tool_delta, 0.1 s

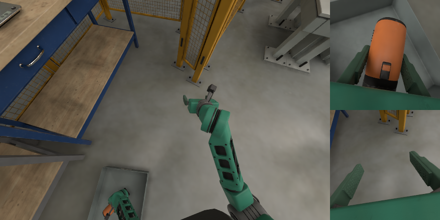R 157 501 261, 1 71 71, 100 0 -2, 104. L -392 1035 -377, -46 77 -45, -71 0 71, 61. Base. Camera 1222, 0 93 36, 100 0 0

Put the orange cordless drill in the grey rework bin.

R499498500500500500500 L505502499500501500490 B500500500
